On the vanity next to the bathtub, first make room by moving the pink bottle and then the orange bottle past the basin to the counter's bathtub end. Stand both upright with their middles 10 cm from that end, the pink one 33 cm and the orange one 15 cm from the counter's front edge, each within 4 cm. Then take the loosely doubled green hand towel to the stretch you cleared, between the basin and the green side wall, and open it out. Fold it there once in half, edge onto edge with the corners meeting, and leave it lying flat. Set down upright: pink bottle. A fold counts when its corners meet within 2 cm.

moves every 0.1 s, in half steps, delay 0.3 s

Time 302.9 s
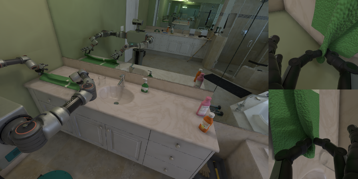C535 R373675522485566574516428567000t500489643i523578645m500507643r477587641e433625414 L245675564478564573489573433000t500530645i523423645m500512639r477422645e229615447

hold
hold
hold
hold
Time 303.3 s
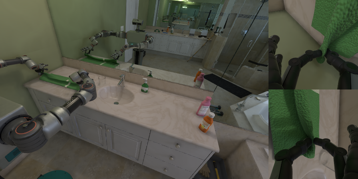C535 R373675522485566574516428567000t500489643i523578645m500507643r477587641e433625414 L245675564478564573489573433000t500530645i523423645m500512639r477422645e229615447

hold
hold
hold
hold
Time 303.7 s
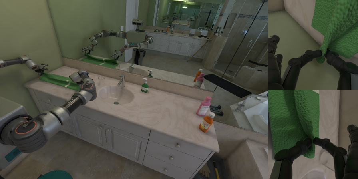C535 R373675522485566574516428567000t500489643i523578645m500507643r477587641e433625414 L245675564478564573489573433000t500530645i523423645m500512639r477422645e229615447

hold
hold
hold
hold
